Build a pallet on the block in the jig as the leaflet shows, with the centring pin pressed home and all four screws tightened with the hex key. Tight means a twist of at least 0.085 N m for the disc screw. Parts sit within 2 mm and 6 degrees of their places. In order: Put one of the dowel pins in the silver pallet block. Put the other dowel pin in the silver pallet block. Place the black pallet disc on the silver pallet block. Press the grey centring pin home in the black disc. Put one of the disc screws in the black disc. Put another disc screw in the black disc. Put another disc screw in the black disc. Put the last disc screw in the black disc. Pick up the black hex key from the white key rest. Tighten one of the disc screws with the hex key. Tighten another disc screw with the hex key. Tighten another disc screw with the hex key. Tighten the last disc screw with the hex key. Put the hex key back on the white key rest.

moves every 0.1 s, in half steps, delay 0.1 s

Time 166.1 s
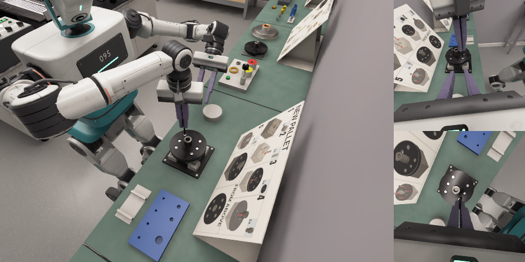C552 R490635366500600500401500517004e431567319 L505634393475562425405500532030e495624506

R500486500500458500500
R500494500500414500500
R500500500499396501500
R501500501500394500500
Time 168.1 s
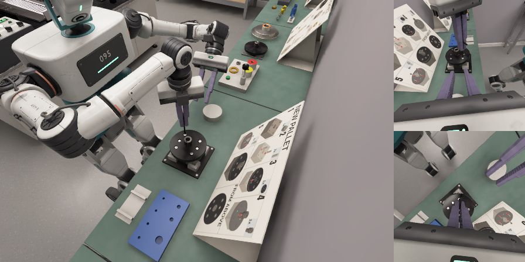C552 R490634367500600500595500532004e435580317 L505634393475562425405500532030e495624506

R500500500499392501500
R500500500500392500500
R500500497500392500500e499500499
R499500499500392500500e496484499
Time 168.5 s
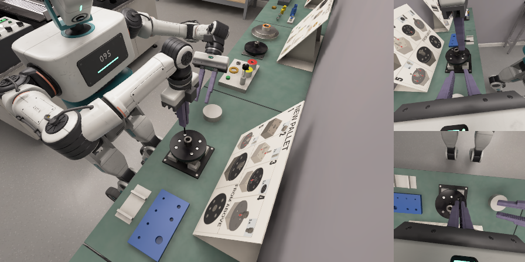C552 R490634367500600500543500590004e436583317 L505634393475562425405500532030e495624506

R500500500500392500500
R500500500500400500500e500498500
R500510500500438500500
R500514500500478500500
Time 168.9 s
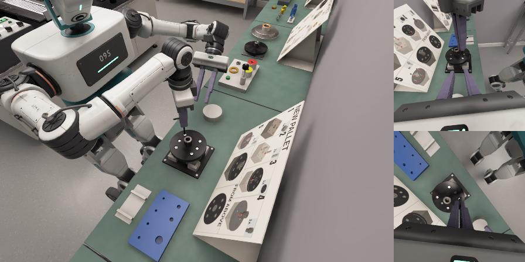C552 R490634367500600500470500595004e435581317 L505634393475562425405500532030e495624506

R500512500
R500504500500500500500
hold
hold
R500504500500548500500
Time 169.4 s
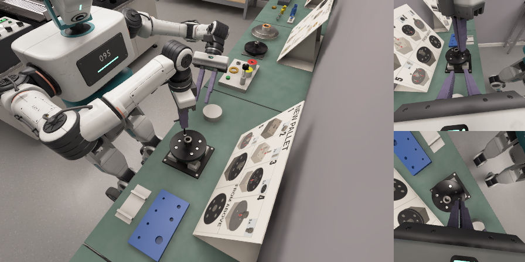C552 R490635367500600500466500594004e435582317 L505634393475562425405500532030e495624506

R500504500500594500500
R500504500500610500500
R500504500500612500500
R500504500500614500500
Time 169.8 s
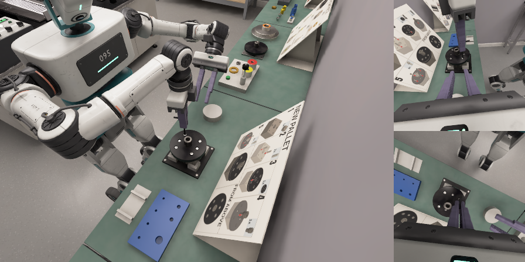C552 R490635367500600500529500596004e435581317 L505634393475562425405500532030e495624506

R500504500500614500500e494484500
R500504500500612500500
R500504500501612499500
R500504500501614499500
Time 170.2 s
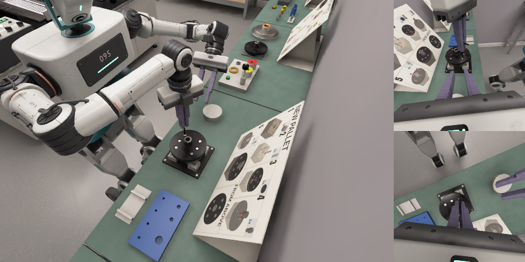C552 R490636367500600499590500543004e434578317 L505634393475562425405500532030e495624506

R501504501500614500500
R501504501501612501500
R500504500500612500500
R500504500501614499500e494482500
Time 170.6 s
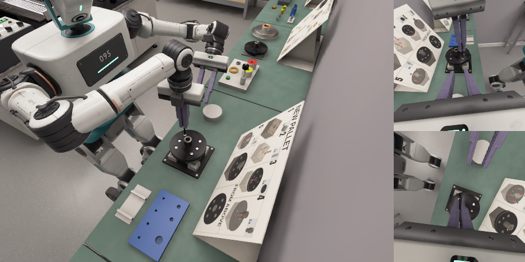C552 R490636367500600500592500462004e434576317 L505634393475562425405500532030e495624506

R500504500501614499500
R500504500500612500500
R501504501500612500500
R500504500500612500500
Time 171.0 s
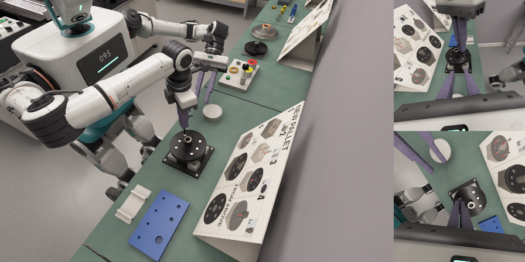C552 R490636367500600500543500410004e433572317 L505634393475562425405500532030e495624506

R500504500500612500500
R500504500500614500500e494478506
R500504500500614500500
R500504500500612500500
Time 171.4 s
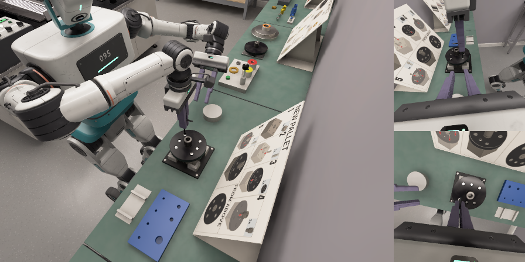C552 R490636367500600500452500412004e432568318 L505633393475562425405500532030e495624506

R500504500500612500500
R500504500500612500500
R500504500500612500500
R500504500500612500500e495474514
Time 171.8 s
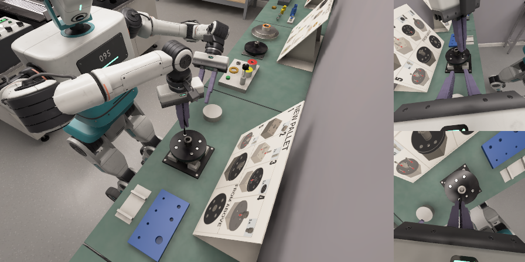C552 R490636366501600500403500476004e431564320 L505634393475562425405500532030e495624506

R500502500501604501500
R500496500501566501500
R500488500500516500500
R500486500500460500500
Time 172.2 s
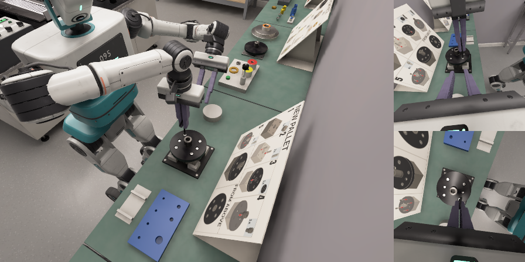C552 R490636366500600500406500534004e430560322 L505634393475562425405500532030e495624506

R500494500500416500500
R501500499500396500500
R500500500500392500500
R500500500500392500500
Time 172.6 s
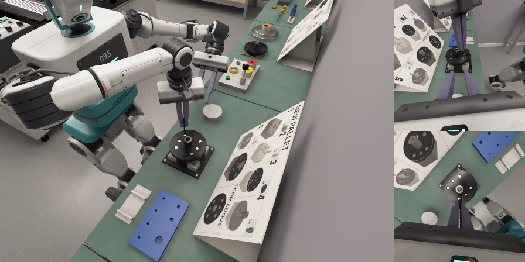C552 R490634366500600500401500483004e430562321 L505634393475562425405500532030e495624506

R500502500499392499500
R501500501500394500500
R500500500500394500500
R500500500500392500500e503512497
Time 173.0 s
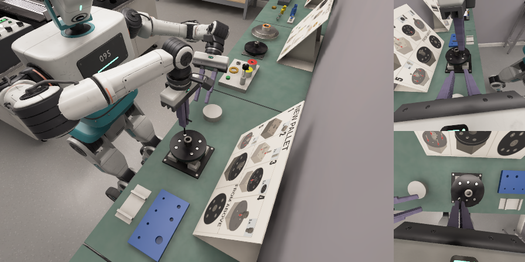C552 R490634367500600500452500412004e432567319 L505634393475562425405500532030e495624506

R500500500500392500500
R500500503500392500500
R500502500500392500500
R500500500500392500500
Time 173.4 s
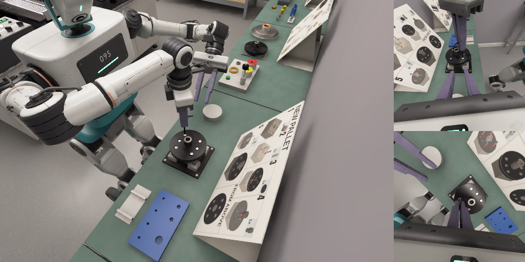C552 R490634367500600500532500405004e433571318 L505634393475562425405500532030e495624506

R500500500500392500500
R500500500500394500500
R500500500500394500500
R500500500500392500500
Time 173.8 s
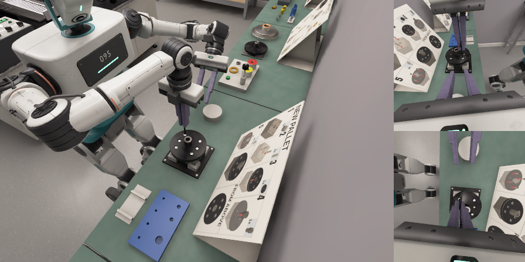C552 R490634367500600500586500448004e434575317 L505634393475562425405500532030e495624506

R500500500500392500500e503506500
R500500500499392501500
R499500501499392501500
R499500501500392500500
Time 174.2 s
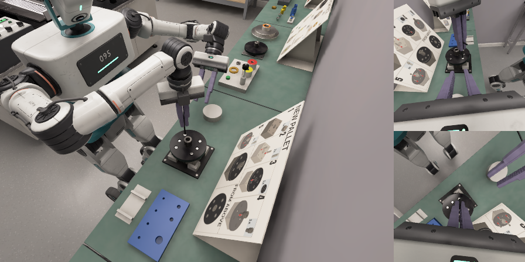C552 R490634367500600500593500536004e434577317 L505634393475562425405500532030e495624506

R500500500500392500500
R499500499500394500500
R499502499500394500500
R500500500500392500500
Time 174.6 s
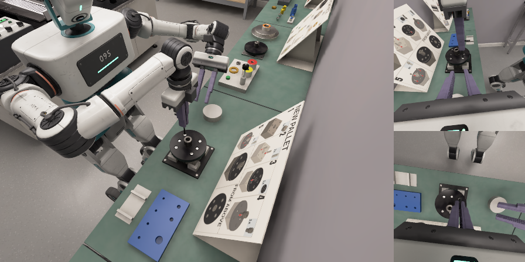C552 R490634367500600500547500588004e435580317 L505634393475562425405500532030e495624506

R500502500500400500500
R500508500500438500500
R500514500499478499500
R500512500
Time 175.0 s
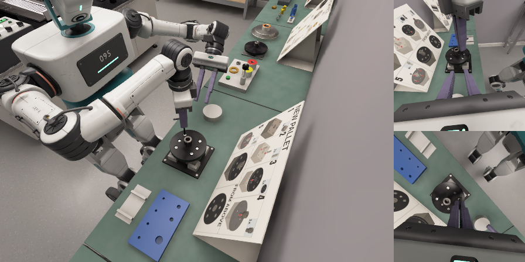C552 R490635367500600500483500598004e435583316 L505634393475562425405500532030e495624506

R500504500500500500500
hold
hold
R500504500500544500500
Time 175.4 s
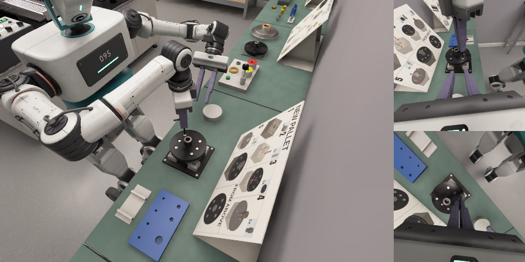C552 R490636366500600500481500598004e435583316 L505634393475562425405500532030e495624506

R500504500500586500500e497488500
R500504500501602501500
R500504500501604501500
R500504500500604500500
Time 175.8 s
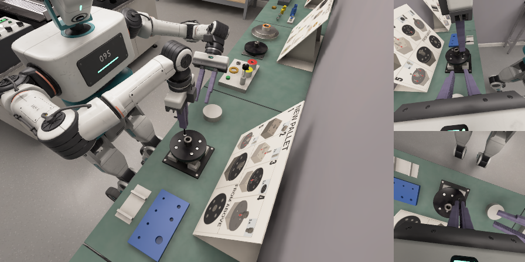C552 R490636367500600500539500592004e435581316 L505634393475562425405500532030e495624506

R500504500500604500500
R500504500500604500500
R500504500501604501500
R500504500500604500500
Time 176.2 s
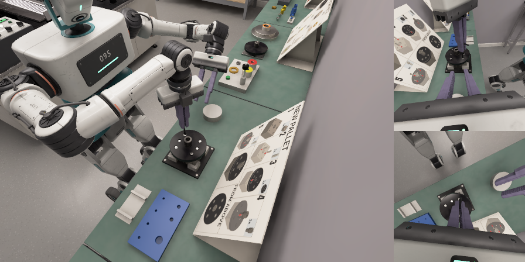C552 R490636367500600500592500539004e435579317 L505634393475562425405500532030e495624506

R500504500500606500500e496484502
R500504500500606500500
R500504500500604500500
R500504500500604500500
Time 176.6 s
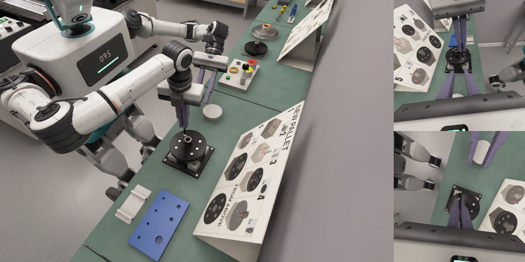C552 R490636367500600500596500473004e434577317 L505634393475562425405500532030e495624506

R500504500500604500500
R500504500500604500500
R500504500500604500500
R500504500500604500500
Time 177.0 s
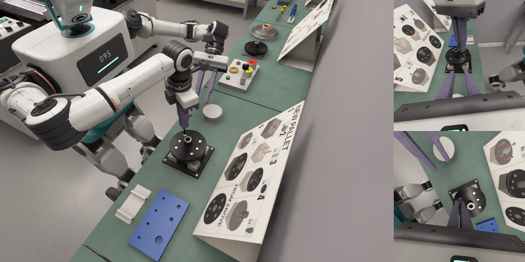C552 R490636367500600500542500409004e433574317 L505634393475562425405500532030e495624506

R500504500500604500500e494480503
R500504500500604500500
R500504500500604500500
R500504500500604500500
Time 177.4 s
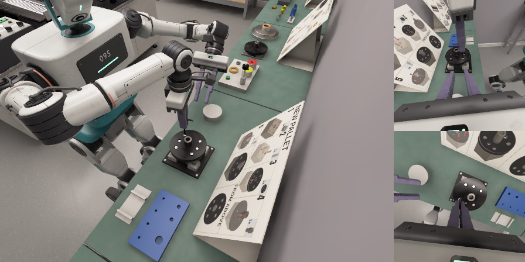C552 R490636367500600500476500403004e432570318 L505633393475562425405500532030e495624506

R500504500500604500500
R500504500500604500500
R500504500500600500500
R500504500500590500500
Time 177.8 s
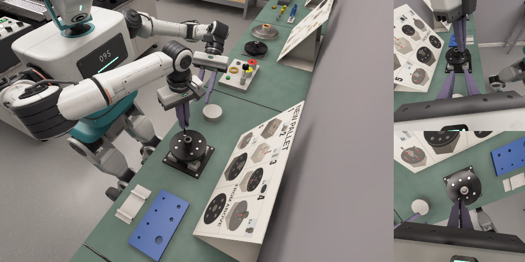C552 R490636366500600500410500456004e431567319 L505634393475562425405500532030e495624506

R500504500500580500500e496480510
R500504500500568500500
R500504500500558500500
R500504500501548501500
